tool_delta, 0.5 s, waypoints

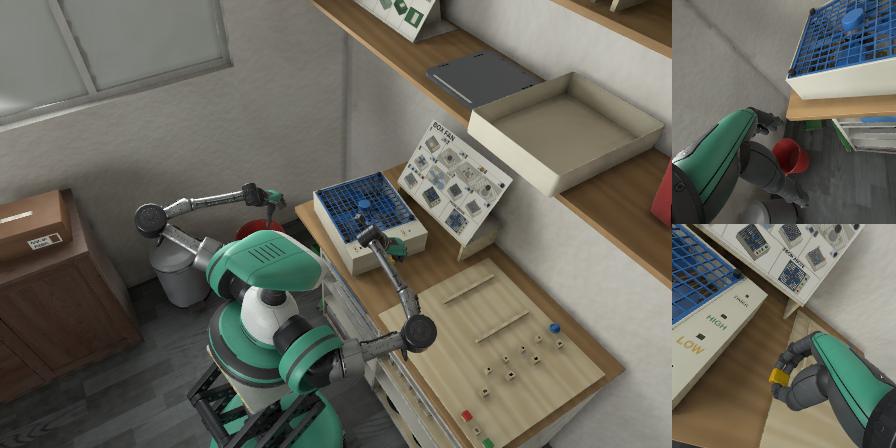R 185 1313 1014, 0 100 0, 90 0 43, 17, tips 15 31 124, 24 63 125, 7 63 125, -10 43 56, -22 42 51. L -237 1325 1243, 0 100 1, -43 1 -90, 96, tips 15 12 123, 21 -106 124, 4 -106 125, -13 -107 122, -28 -104 102. Base. Camera 2271, 0 74 67, 100 1 0

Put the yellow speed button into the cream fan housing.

R626504504500501501485t502516495i499491497m499492497r500500500l501499501 L500500501500500500500
